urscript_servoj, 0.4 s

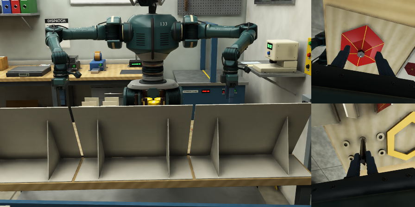R joints 96 73 -112 96 -90 73 -68, 429 -429 162, 0 0 -100, 100 1 0, 15. L joints 94 65 -108 99 -91 75 -57, 450 358 171, 0 0 -100, 100 -1 0, 62. Torso joints 499. Base. Camera 2002 -12 597, -96 1 -28, 2 100 -1
servoj([1.6688, 1.2802, -1.9564, 1.6774, -1.5726, 1.2799, -1.1907]) # right
rq_move(220) # right
servoj([1.6342, 1.1345, -1.8886, 1.7262, -1.5844, 1.3126, -0.9889]) # left
rq_move(110) # left
set_torso([0.499])
set_base([0.000, 0.000, 0.0000])

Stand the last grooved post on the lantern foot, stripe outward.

servoj([1.7879, 1.3116, -1.8588, 1.7139, -1.5259, 1.4875, -1.1902]) # right
rq_move(254) # right
set_base([0.000, 0.000, 0.0001])
